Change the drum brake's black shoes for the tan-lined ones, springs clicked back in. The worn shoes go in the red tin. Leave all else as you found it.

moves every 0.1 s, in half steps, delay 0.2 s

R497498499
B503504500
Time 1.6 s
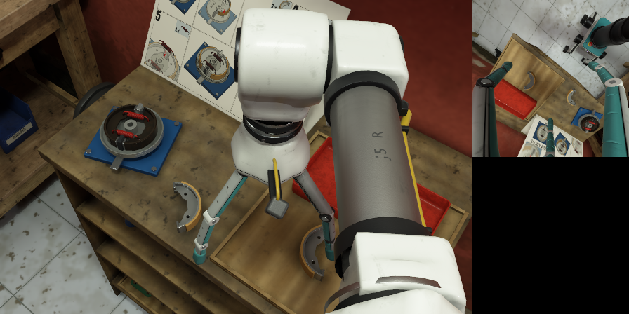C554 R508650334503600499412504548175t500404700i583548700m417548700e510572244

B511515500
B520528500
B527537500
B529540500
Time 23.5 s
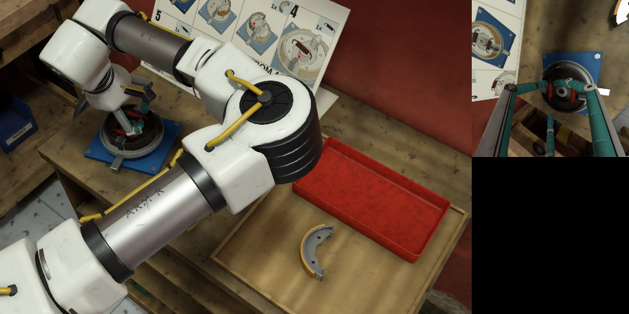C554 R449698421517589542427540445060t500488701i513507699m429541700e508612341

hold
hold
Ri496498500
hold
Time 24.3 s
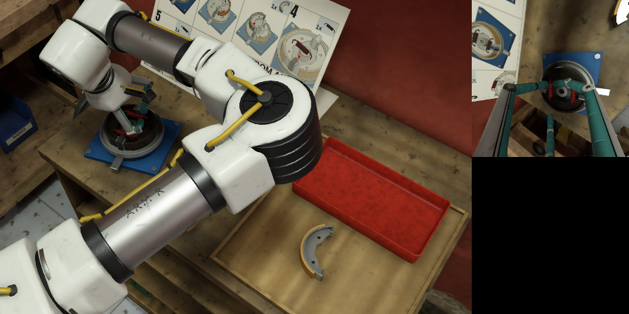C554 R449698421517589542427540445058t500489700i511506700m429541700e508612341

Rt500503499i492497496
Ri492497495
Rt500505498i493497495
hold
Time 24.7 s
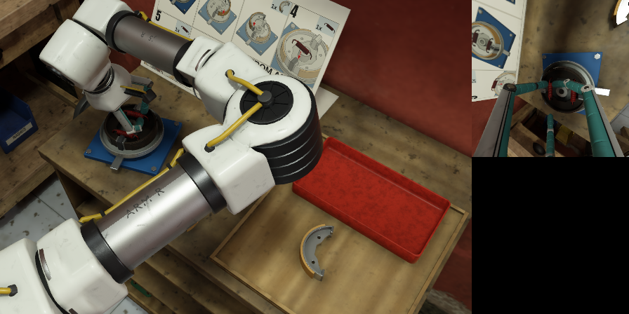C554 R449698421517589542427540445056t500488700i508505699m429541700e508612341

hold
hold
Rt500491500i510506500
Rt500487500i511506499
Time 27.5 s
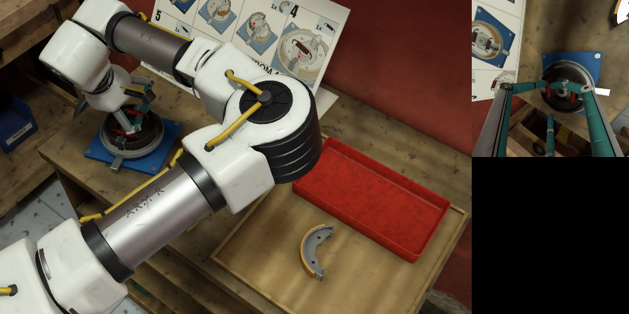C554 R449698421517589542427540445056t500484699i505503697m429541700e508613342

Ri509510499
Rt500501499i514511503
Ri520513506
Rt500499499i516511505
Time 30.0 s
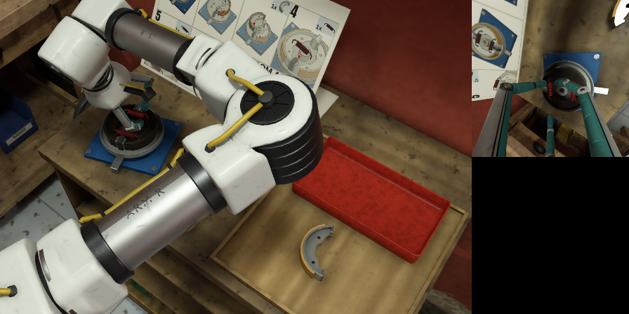C554 R449697421517589542427540445063t500485699i512509707m429541700e508612341

R497496499
R498494501i496500500
R500488500i496500500
R500484500i496500501
R500482500
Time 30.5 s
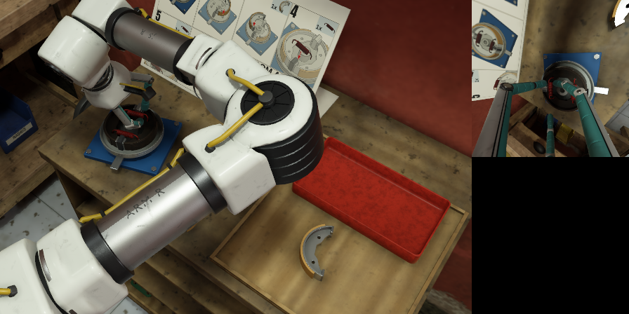C554 R449696421517589542427540444060t500485699i509508709m429541700e508612341

R499482498i497499500
R497486499i496499500
R497490499
Ri496499501
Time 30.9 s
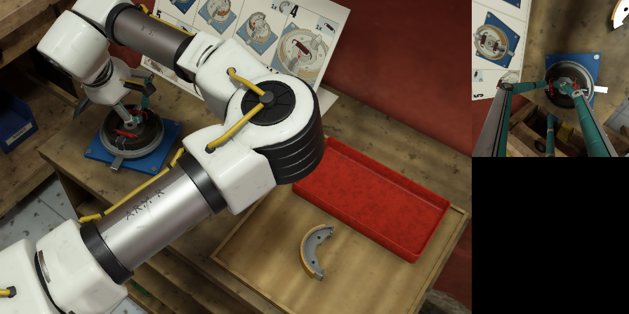C554 R450694421517589542427540445060t500485699i507510710m429541700e508611340

hold
Ri496499500
Ri496499500
Ri496499500
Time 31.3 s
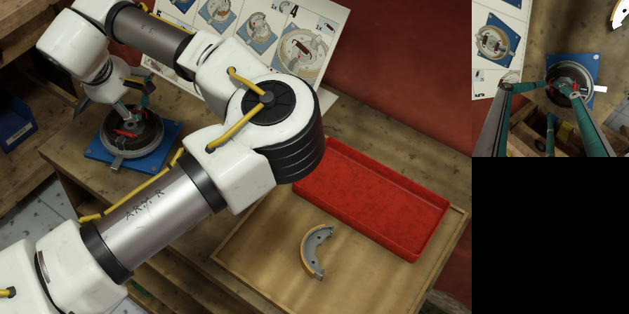C554 R450693421517589542427540445060t500485699i505511712m429541700e508610340

Ri496499500
Ri495499500
hold
hold
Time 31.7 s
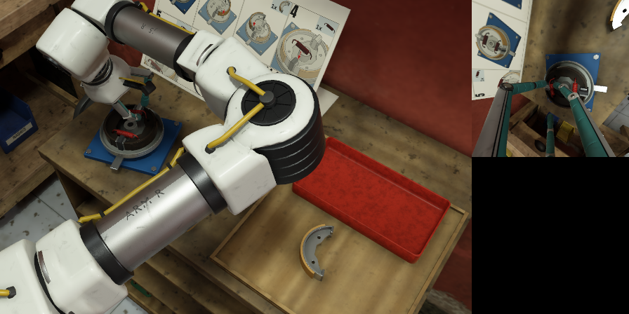C554 R450693421517589542427540445061t500485699i504512713m429541700e508610340

R498502501
R500504500i495499500
hold
R499504498
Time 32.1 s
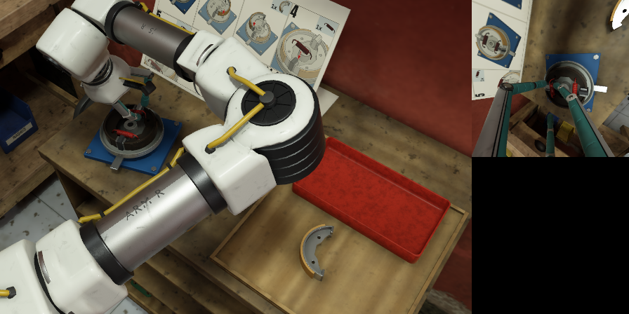C554 R450693421517589542427540445061t500485699i503512713m429541700e508610340

R498504496i495498499
Ri495499499
R499502494
R499500494
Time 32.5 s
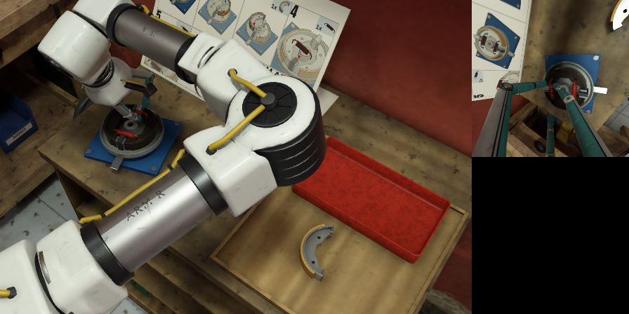C554 R450694421517589542427540445061t500485699i502512714m429541700e509611340

R498498492
R498494492
R497490490
R495486491i499501500
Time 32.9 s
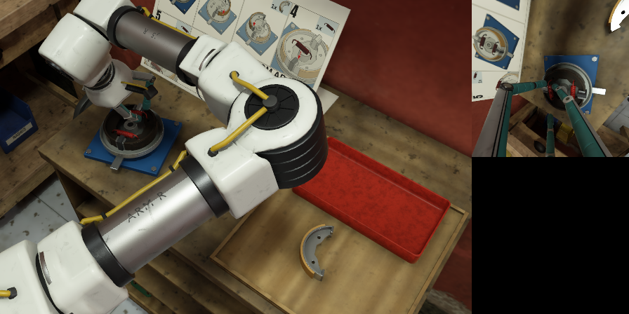C554 R450694420517589542427540445060t500485699i499511713m429541700e509611339

R496482493
R495480496
R496482497
R496486497
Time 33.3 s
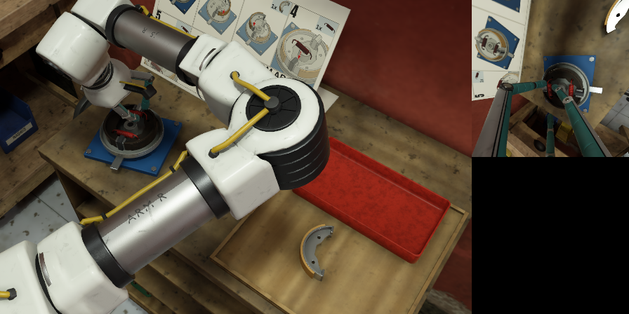C554 R450692419517589542427540445061t500485699i498512713m429541700e509610338

hold
hold
hold
Ri514497501
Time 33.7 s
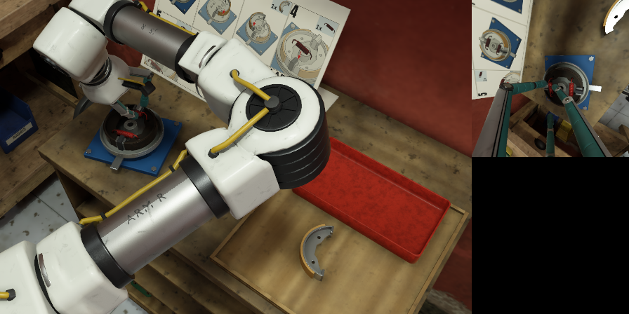C554 R450690418517589542427540445061t500485699i498512713m429541700e509609338

Ri515496501
Ri514497501
Ri511502500
Ri509505499
Ri509505499
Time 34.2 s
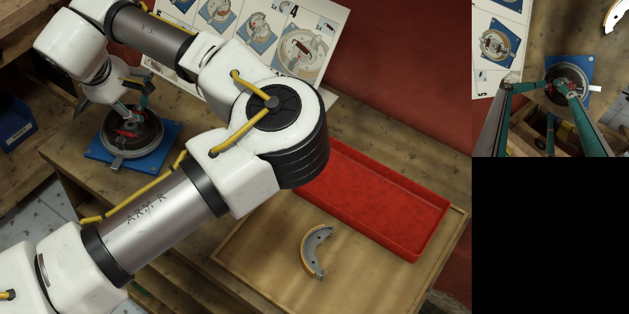C554 R450690418517589542427540445062t500485699i512508714m429541700e509609338

Ri509505499
Ri509505498
Ri509505498
Ri509505498
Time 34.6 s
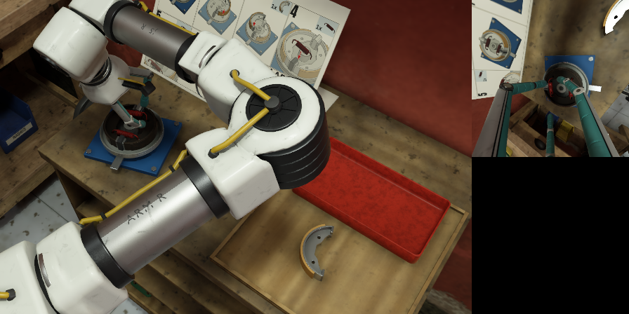C554 R450690418517589542427540445070t500485699i523513713m429541700e509609338

Ri509505497
Ri505503497
Ri501500497
Ri495497497
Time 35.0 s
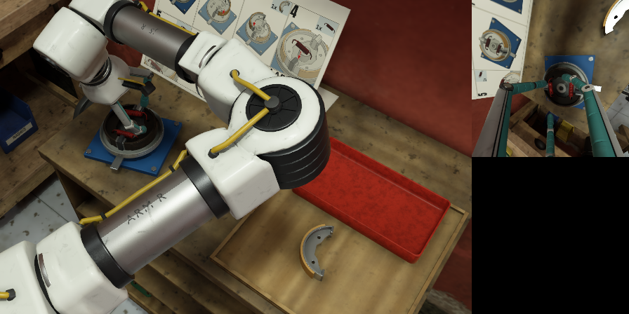C554 R450690418517589542427540445078t500485699i533519710m429541700e509609338

Ri493496497
Ri492496497
Ri492496497
Ri492496496
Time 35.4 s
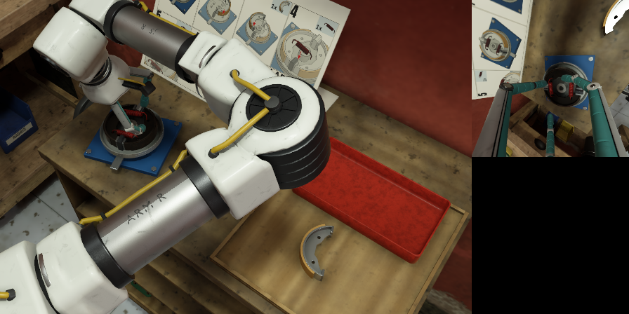C554 R450690418517589542427540445075t500485699i529517706m429541700e509609338

Ri493496496
Ri494497497
Ri497498498
hold
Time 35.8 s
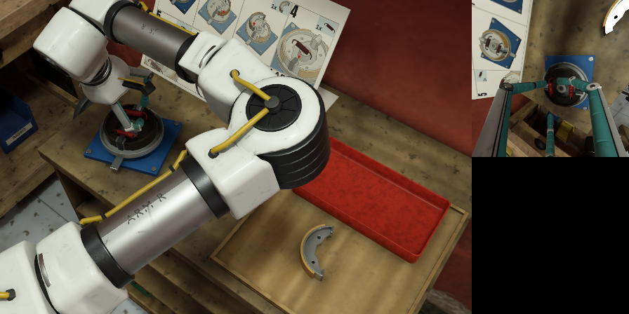C554 R450690418517589542427540445067t500485699i519511701m429541700e509609338

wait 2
R499498503494500501500
R501500506489498504500
R502502512481498506500
R502504517477496508500
R502504517474496510500e492510518
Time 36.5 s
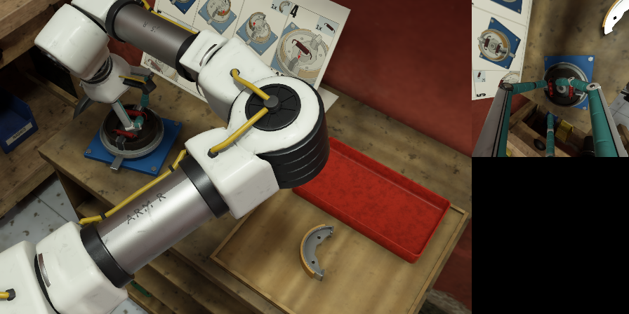C554 R450691419516590540427538443066t500485699i517510700m429541700e509610338

R502504517474496510500
R502504512477498508500
R500502509485498506500
R498500505
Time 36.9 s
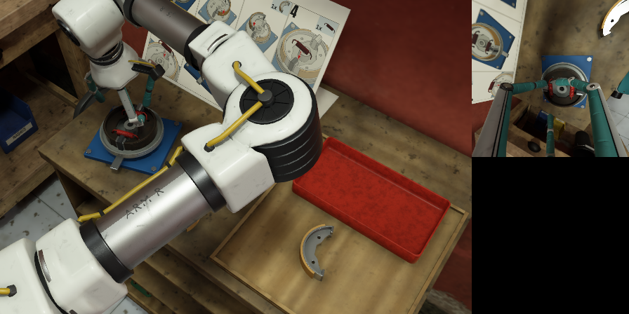C554 R451692421510596526426525437066t500485699i517510700m429541700e508611341

R498498501496500502500
hold
hold
hold
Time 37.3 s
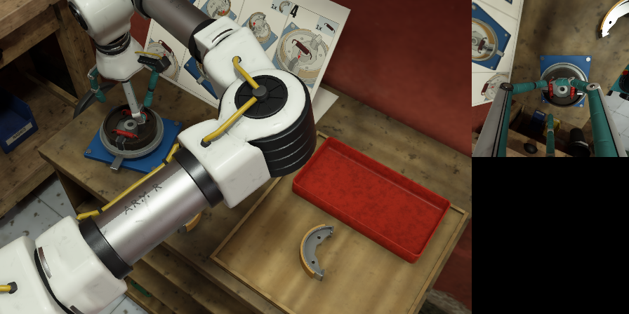C554 R451693422507598520426519435066t500485699i517510700m429541700e506612344

Rt500505501i494497500
hold
hold
hold
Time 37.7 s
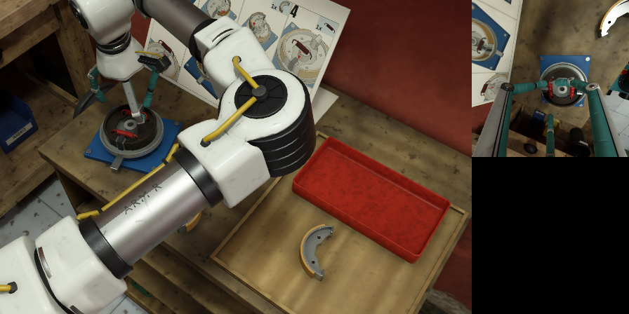C554 R451693421507598519426518435062t500487700i514509700m429541700e506613344

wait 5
R498508501
R499518503
R499524503499500498500
R499522503
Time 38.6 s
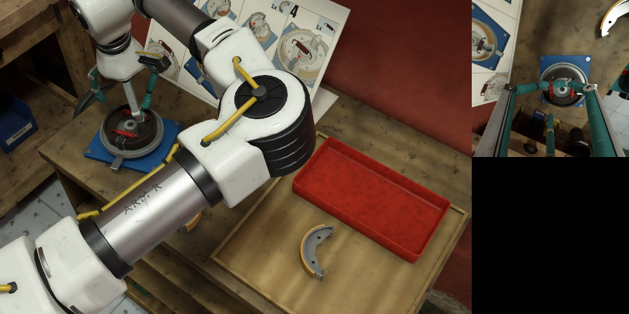C554 R451693422507598519426518435058t500489700i511507699m429541700e506613344

R498514501
hold
hold
hold
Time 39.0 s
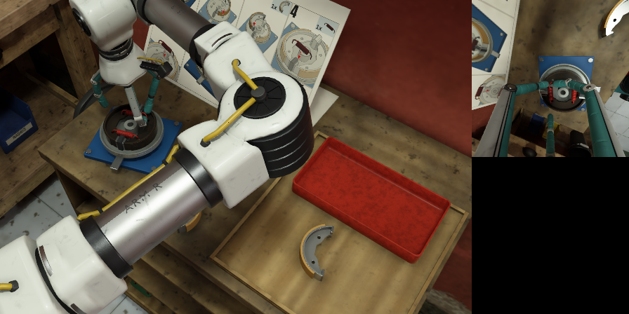C554 R451697422508598519426518435058t500489700i511507699m429541700e506614345

Rt500504499i494496500
hold
hold
hold
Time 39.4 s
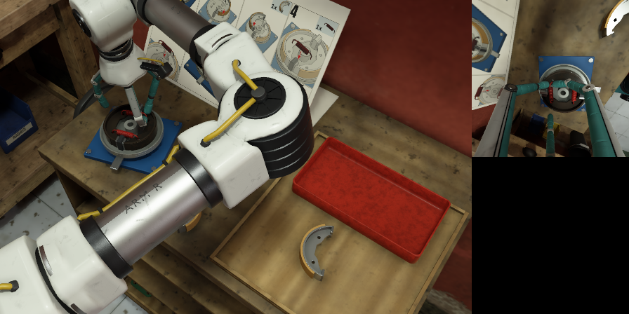C554 R452697422508598519426519435054t500492700i508505700m429541700e506615345

Rt500502500i498498499
Rt500503501i497498499
Ri496497499
Rt500503500i495496498
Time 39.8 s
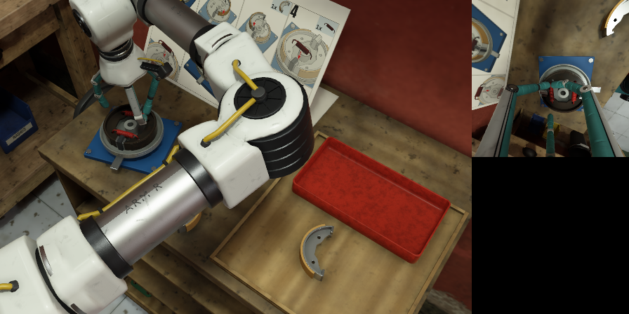C554 R452697422508598519426519435052t500493700i507504700m429541700e506615345

Rt500503499i495496498
Rt500503497i494495497
hold
hold
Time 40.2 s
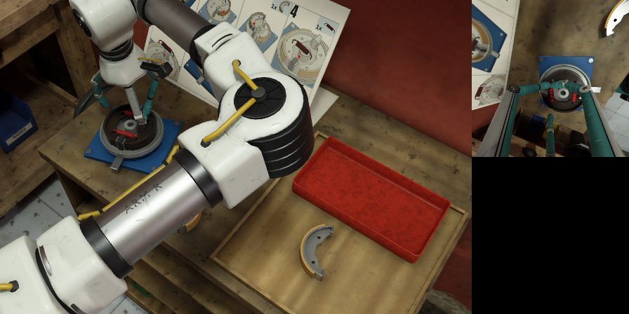C554 R452697422508598519426519435051t500494701i506504700m429541700e506615345

hold
hold
R499496498498500501500
R500494496495500503500
R502494495490500503500
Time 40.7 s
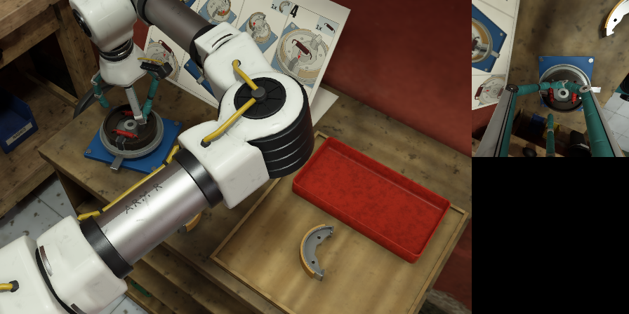C554 R452697422508598519426519435051t500493699i505503699m429541700e506615345

R502496495487500505500
R502496495489500504500
R500498496490500503500
R498498496494500501500
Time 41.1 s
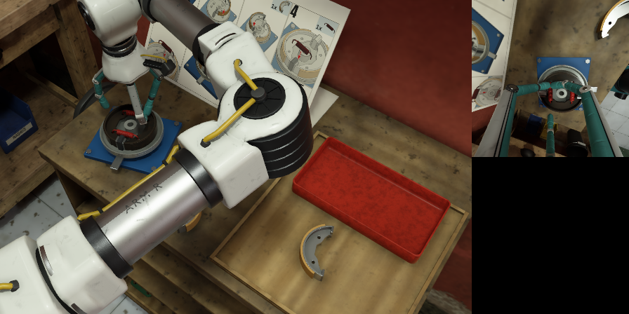C554 R452697421506599514426513434051t500493699i505503699m429541700e506615345

hold
R497500499
R499502498
R499502498
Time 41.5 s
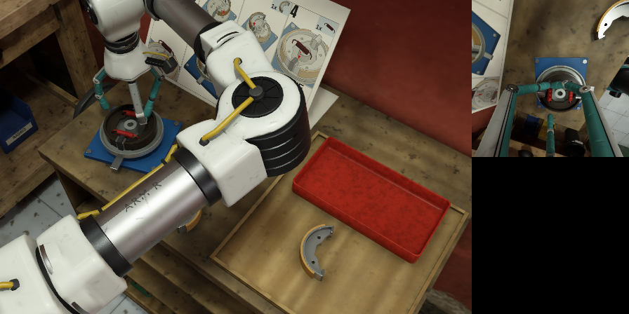C554 R452697420505599510426510434051t500493699i505504699m429541700e506616346

R497504499
hold
hold
hold
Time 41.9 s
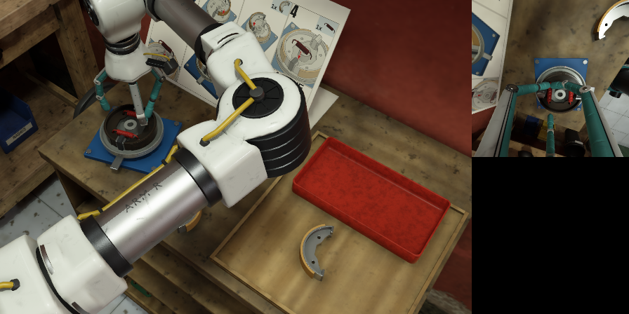C554 R452698420505599510426510434051t500493699i505503699m429541700e506616346

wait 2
Rt500496500i511507500
Rt500494500i509505498
Rt500493500i509505498
Rt500498500i504502500
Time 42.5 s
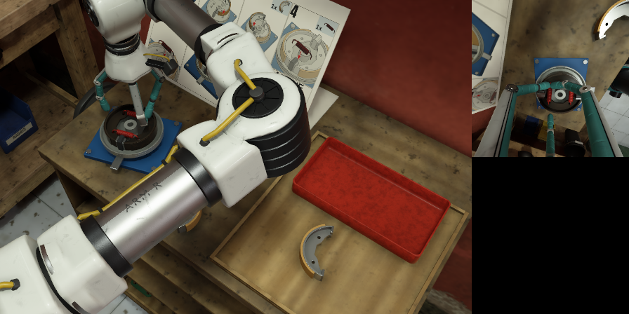C554 R452698420505599510426510434052t500493699i506504699m429541700e506616346

Rt500502501i501500502
Rt500504501i499499502
Rt500502500
hold
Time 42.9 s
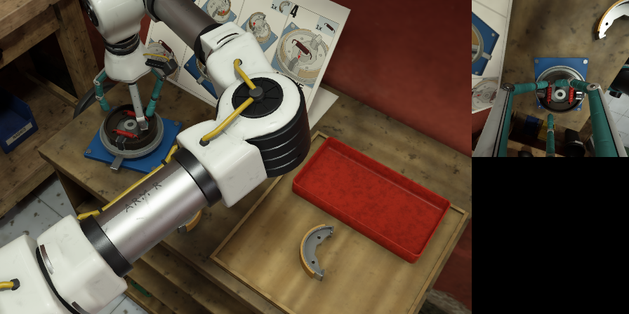C554 R452698420505599510426510434062t500488699i515509699m429541700e506616346

Rt500499500
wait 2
R497492499502500499500
R497488499504500498500
R495488498510500497500
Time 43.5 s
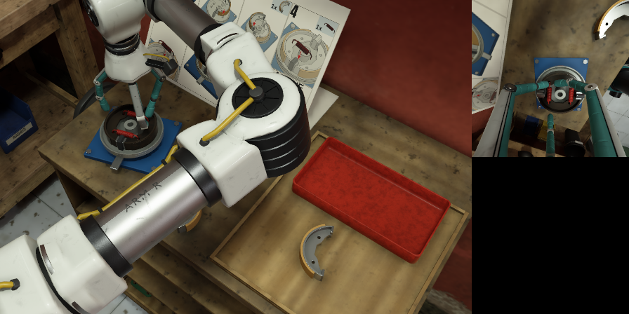C554 R452698420505599510426510434060t500489700i513508699m429541700e506616346

R492492498518500495500
R489496497523500492500
R488498495527500492500
R488498495527500492500
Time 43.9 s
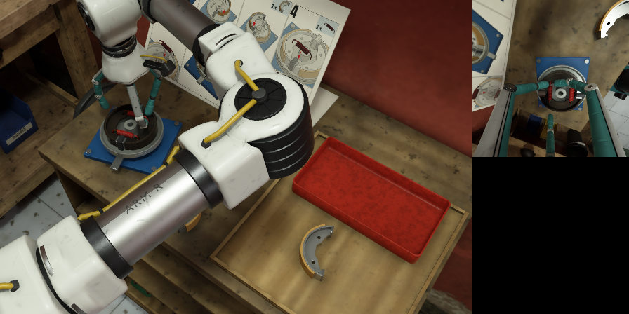C554 R452697421507598516426516435060t500489700i513508699m429541700e506615345

R488498495527500492500
R489498497521500493500
R491500496516500496500
R495500498510500497500
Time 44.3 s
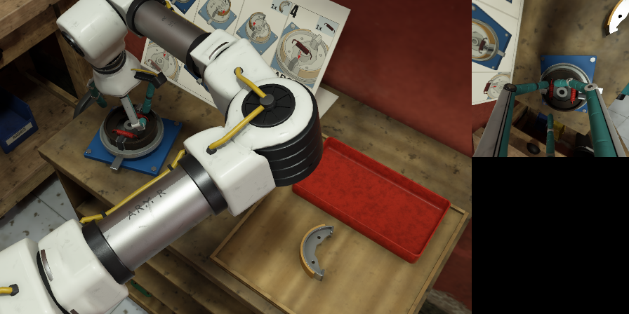C554 R451696421511594531427529438060t500489700i513508699m429541700e508613341

hold
R497498499
hold
hold
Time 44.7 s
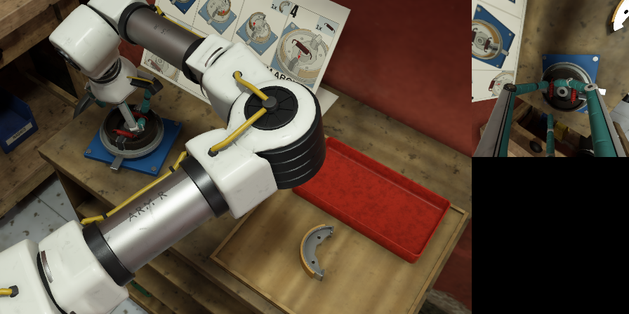C554 R450696421513592537428534440060t500489700i513508699m429541700e509613340

Rt500495500
hold
hold
hold
hold
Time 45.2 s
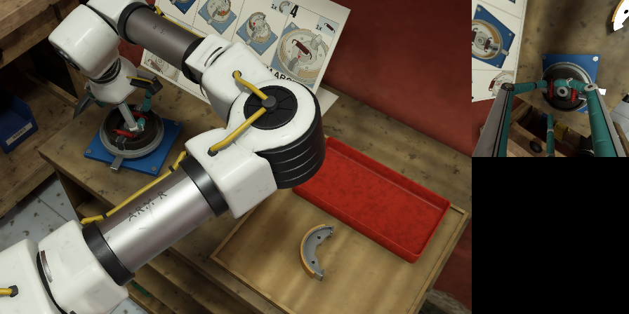C554 R450696421513592537428534440063t500484700i513508699m429541700e509613340

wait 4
R495502498
R495508498
R493510499
R495510498
hold
hold
